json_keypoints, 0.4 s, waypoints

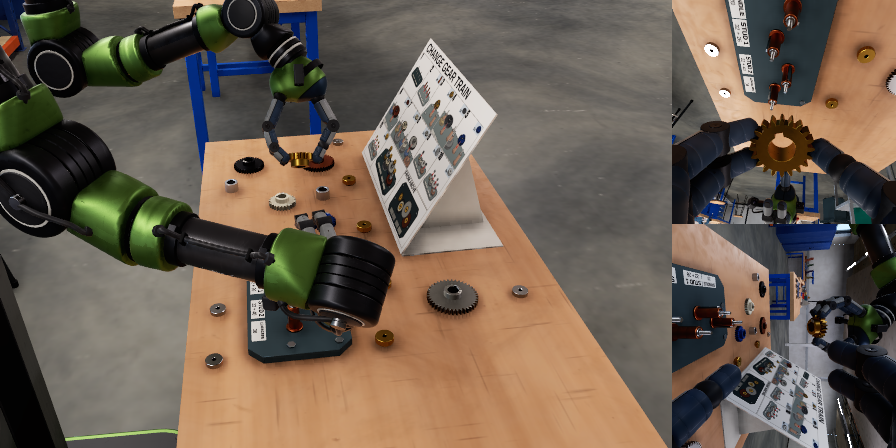R 503 -218 195, -14 98 -15, -8 14 99, 61, tips 0 -39 145, 12 39 147, -12 39 147. L 499 0 231, -4 -57 -82, 100 -1 -4, 35, tips 0 26 145, 12 -26 146, -12 -25 146. Base. Camera 469 -949 698, 7 84 -53, 99 -10 -2
{"right": {"points": [520.2, -335.3, 212.8, 506.4, -223.4, 155.0, 499.6, -212.3, 235.4], "thumb": [0.0, -39.5, 145.0], "index": [11.5, 38.9, 146.6], "middle": [-11.5, 39.1, 147.0]}, "left": {"points": [503.6, 67.5, 330.1, 526.4, -0.6, 230.2, 471.6, -0.1, 232.4], "thumb": [0.0, 26.2, 144.9], "index": [11.5, -26.3, 146.4], "middle": [-11.5, -25.2, 146.0]}, "base": [0.0, 0.0, 0.000]}

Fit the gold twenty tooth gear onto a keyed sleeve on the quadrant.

{"right": {"points": [521.6, -295.2, 189.5, 513.1, -170.4, 168.9, 515.8, -183.7, 249.5], "thumb": [0.0, -38.7, 145.0], "index": [11.5, 39.4, 146.5]}, "left": {"points": [528.6, 69.1, 350.1, 541.1, -16.3, 264.2, 500.4, -13.7, 265.5], "thumb": [0.0, 15.2, 142.2], "index": [11.5, -15.4, 143.4], "middle": [-11.5, -16.7, 144.0]}, "base": [-0.1, 0.1, 0.001]}
